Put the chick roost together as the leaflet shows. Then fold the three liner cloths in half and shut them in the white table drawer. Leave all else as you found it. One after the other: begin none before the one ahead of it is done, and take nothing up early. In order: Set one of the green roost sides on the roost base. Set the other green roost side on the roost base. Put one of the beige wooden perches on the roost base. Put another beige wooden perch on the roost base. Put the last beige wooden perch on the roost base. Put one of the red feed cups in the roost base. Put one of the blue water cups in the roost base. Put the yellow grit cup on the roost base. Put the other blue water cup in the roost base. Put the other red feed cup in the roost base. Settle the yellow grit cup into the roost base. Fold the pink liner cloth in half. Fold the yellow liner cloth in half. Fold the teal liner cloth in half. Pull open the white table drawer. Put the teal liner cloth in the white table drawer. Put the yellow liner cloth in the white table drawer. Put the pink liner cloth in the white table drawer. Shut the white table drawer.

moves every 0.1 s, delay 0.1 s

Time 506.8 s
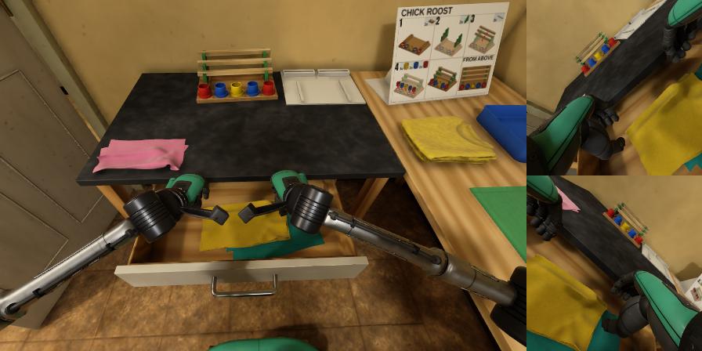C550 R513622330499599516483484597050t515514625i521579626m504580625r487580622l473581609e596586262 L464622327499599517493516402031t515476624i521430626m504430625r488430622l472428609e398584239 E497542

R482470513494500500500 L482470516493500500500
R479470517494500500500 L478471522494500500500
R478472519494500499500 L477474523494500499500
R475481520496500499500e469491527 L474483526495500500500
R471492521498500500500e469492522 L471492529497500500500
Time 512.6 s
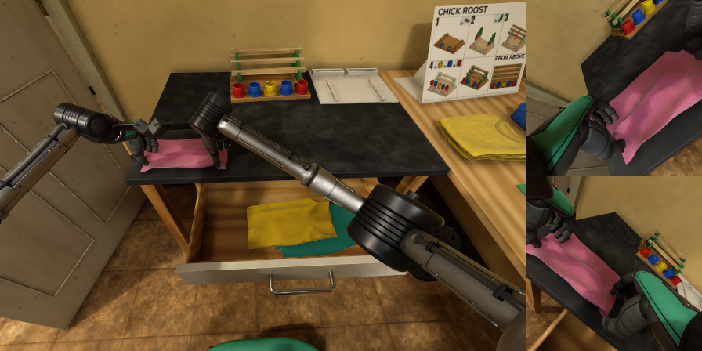C550 R472609357500600501482499598042t515518624i521575626m504575625r487576622l472578609e549575287 L423617363500600500494500400037t515479624i521427626m504427625r488427622l472425609e399575257 E497542

hold
Lt501500500
hold
hold
Lm499499501
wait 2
L500502501t501506500i500493499m500492500r500494500l500495500
L500502503t501513500i500486499m500485500r500489500l501491501
L501502506t502520500i500479499m500478500r500487500l501488500
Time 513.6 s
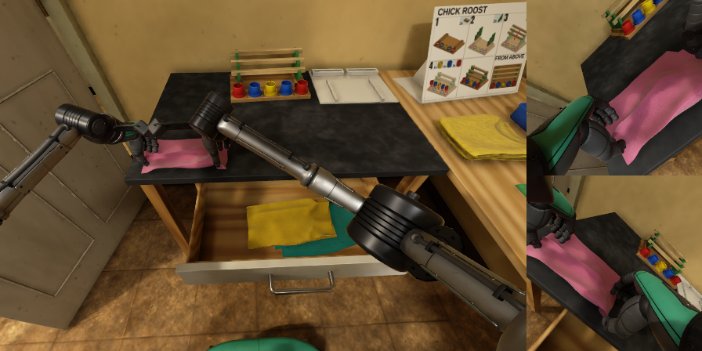C550 R472609357500600501482499598042t515518624i521575626m504575625r487576622l472578609e549575288 L423617364500600501494501400039t515480624i521426625m504427625r488425622l472424609e399575258 E497542

L502502506t501519499i500489500m500481499r500490500l501492500
L502502506t501515499i500497500m500486499
L502501506
L502501505t500502500i500503500m500496500r500501500l499499500
Lt500486501i500506501m500505501r500504500l499502500
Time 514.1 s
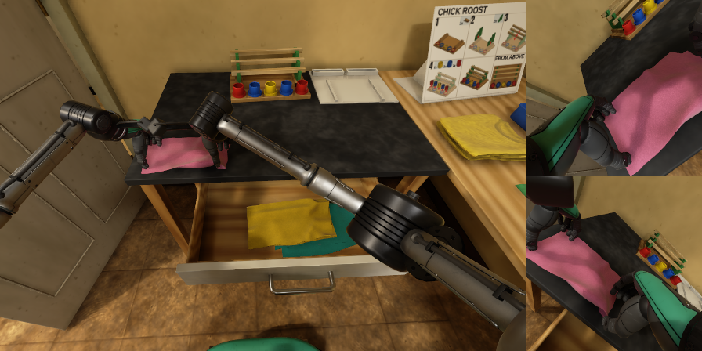C550 R472609357500600501482499598042t515518624i521575626m504575625r487576622l472578609e549575288 L423617367500600500494500400080t516502624i521411625m504403624r487411622l473411609e401575261 E497542

L500501501t500473500i500511500m500510501
Lt501466498i500515500m500512501
Lt501476497m500511500r500504500l500503500
Lt501488498i500509499m500511499r500509500l500508500
Lt500499500i500506500m500511500r500512500l500512500
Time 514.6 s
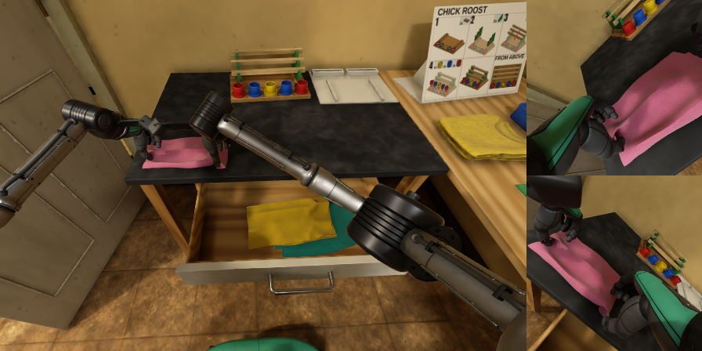C550 R472609357500600501482499598042t515518624i521575626m504575625r487576622l472578609e549575288 L423617368500600501494501400037t516472623i521426625m504413625r487416622l473414609e402575261 E497542

Lt499504501i500504500r500511500l500510500
Lt499505501m500506500r500508500l500507500
Lm500505500r500505500l500505500
L500501499t500503501r500503500
L500496499t500503501l500502500
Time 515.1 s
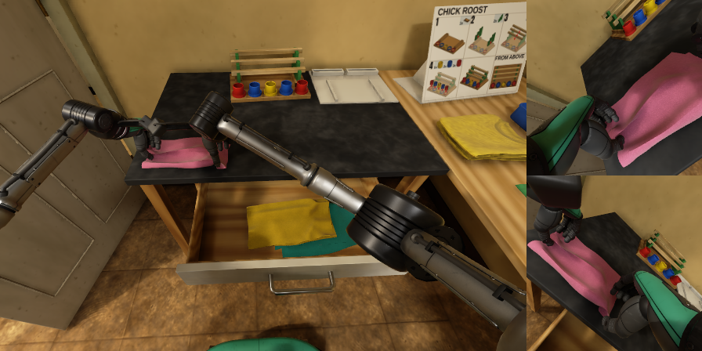C550 R472609357500600501482499598042t515518624i521575626m504575625r487576622l472578609e549575287 L423617368500600501494501400030t515473623i521431625m504424625r487431622l473429609e402575261 E497542

L500490499r500502500l500502500
L499485500
L499484500t500508500i500492500m500497500r500490500l500490500
L500500500t500513500i500486500m500491500l500486500
Lt500517500i500482500m500486500r500484500l500481499
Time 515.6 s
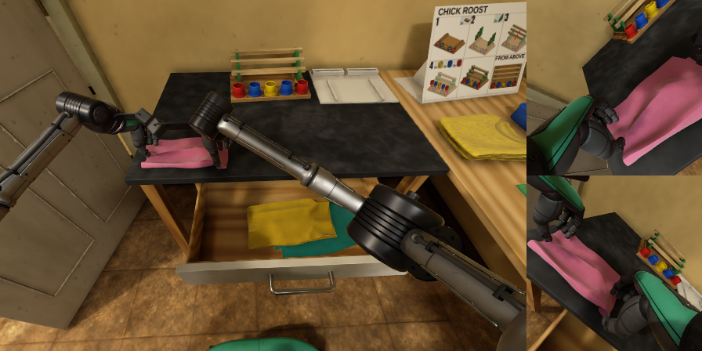C550 R472609357500600501482499598042t515518624i521575626m504575625r487576622l472578609e549575287 L423612368500600500494500400034t515477624i521430625m504426625r487431622l473429610e401573261 E497542

Lt500513500m500488500r500487500l500489499
Lr500489500
hold
Lt500497500i500502500m500501500r500500499l500499500
L500497492t500490500i500508500m500507500r500507499l500507500
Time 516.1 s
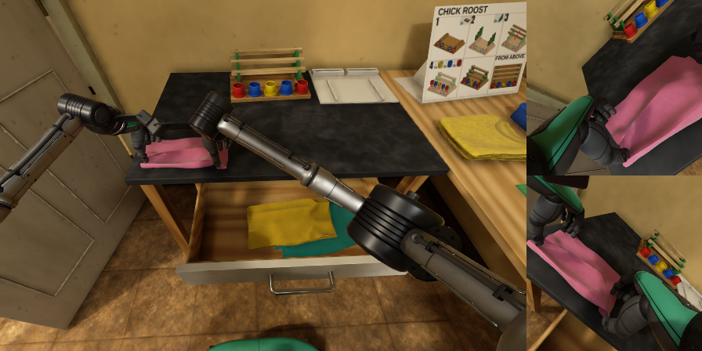C550 R472609357500600501482499598042t515518624i521575626m504575625r487576622l472578609e549575287 L423614368500600500494500400068t515495624i521412625m504411625r487411622l473411609e401574261 E497542

L500493482t500486500i500513500m500512500r500511500l500513500
L500490473501500500500t500488500i500513500m500512500r500512500l500512500
L500489471t500496500i500505500m500511500r500510500l500505500
L500492478t500498500i500504500m500505500r500505500l500503500
L501496490t500498500m500503500r500503500
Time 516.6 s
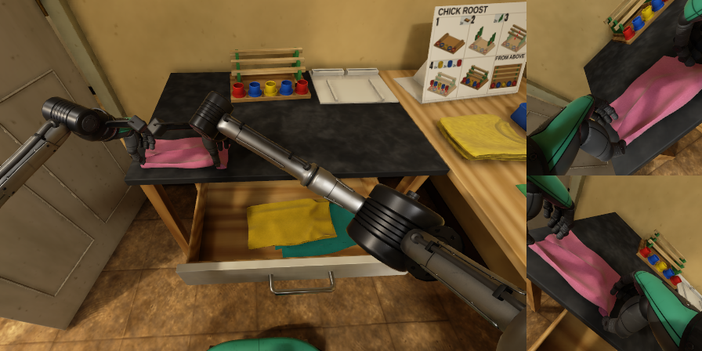C550 R472609357500600501482499598042t515518624i521575626m504575625r487576622l472578609e549575287 L423611359500600502494502400040t515481624i521426625m504425625r487425621l473424609e395574254 E497542

Lt500497500
L501500500t500497500i500501500m500502500
Lt500501500i500499500m501500500
R500502499 L500502499t500497500i500501500m500501500
R500507500 L500507499t500491499i500504500m500502500
